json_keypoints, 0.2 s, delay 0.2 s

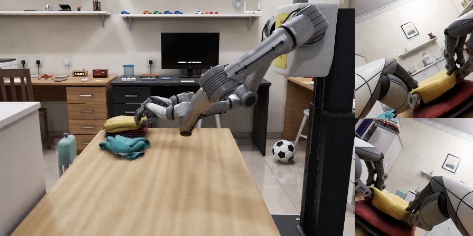R 718 -135 836, 66 29 -70, 70 10 70, 2, tips 17 40 135, 26 57 137, 6 59 137, -11 52 132. L 722 -25 832, 67 -26 -70, -71 7 -70, 1, tips 18 -45 133, 25 -61 135, 7 -63 135, -11 -58 131. Base. Camera 512 1502 1222, 3 -97 -24, -100 -3 0
{"right": {"points": [639.1, -169.6, 919.7, 710.2, -135.9, 828.3, 725.9, -133.8, 844.0], "thumb": [16.6, 39.7, 135.3], "index": [25.7, 57.0, 136.6], "middle": [6.4, 59.3, 137.2], "ring": [-11.2, 51.5, 131.7]}, "left": {"points": [642.3, 6.4, 916.2, 714.7, -23.8, 824.8, 729.8, -25.3, 839.8], "thumb": [17.7, -44.8, 132.9], "index": [25.1, -61.5, 135.3], "middle": [6.8, -63.1, 135.0], "ring": [-11.2, -57.7, 131.2]}, "base": [0.0, 0.0, 0.000]}

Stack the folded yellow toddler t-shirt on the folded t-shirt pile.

{"right": {"points": [637.5, -169.1, 918.1, 709.6, -136.0, 827.6, 723.6, -134.0, 841.7], "thumb": [18.6, 58.6, 129.4], "index": [22.6, 45.0, 132.2], "middle": [5.9, 50.4, 132.9], "ring": [-11.1, 51.8, 131.5]}, "left": {"points": [640.9, 6.9, 913.6, 714.7, -23.3, 823.4, 728.7, -24.8, 837.6], "thumb": [18.6, -54.5, 129.2], "index": [23.6, -53.0, 132.1], "middle": [6.5, -59.8, 133.7], "ring": [-11.3, -58.4, 130.9]}, "base": [0.0, -0.1, 0.000]}
